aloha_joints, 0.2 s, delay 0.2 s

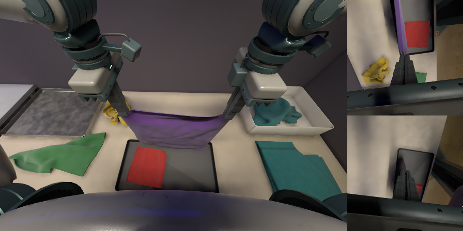R joints 130 39 -102 142 -60 76 6, 342 -155 375, 1 0 -100, -100 1 -1, 2. L joints 116 41 -86 142 119 -87 11, 345 160 375, 1 0 -100, -100 1 -1, 2. Torso joints 764. Base. Camera 126 2 677, 57 2 -82, 3 -100 0
[2.028, 0.718, -1.493, 2.484, 2.072, -1.526, 0.192, 0.01, 2.276, 0.685, -1.778, 2.487, -1.039, 1.321, 0.112, 0.01, 0.764, 0.000, 0.000, 0.000]

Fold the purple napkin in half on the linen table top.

[2.012, 0.716, -1.502, 2.511, 2.050, -1.511, 0.216, 0.00, 2.264, 0.680, -1.788, 2.514, -1.063, 1.300, 0.139, 0.01, 0.764, 0.000, 0.000, 0.000]
